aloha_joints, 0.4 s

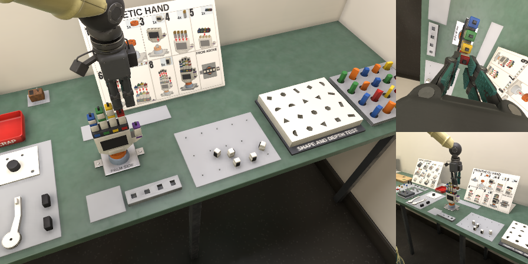R joints 144 -12 -27 106 33 -50 33, 709 -358 228, 0 0 -100, 95 30 0, 18. Torso joints 605. Base. Camera 185 -496 751, 62 -5 -78, -6 -100 2
[2.516, -0.213, -0.472, 1.846, 0.581, -0.873, 0.573, 0.16, 0.605, 0.000, 0.000, 0.000]

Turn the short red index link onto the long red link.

[2.514, -0.210, -0.472, 1.847, 0.581, -0.869, 0.571, 0.09, 0.605, 0.000, 0.000, 0.000]
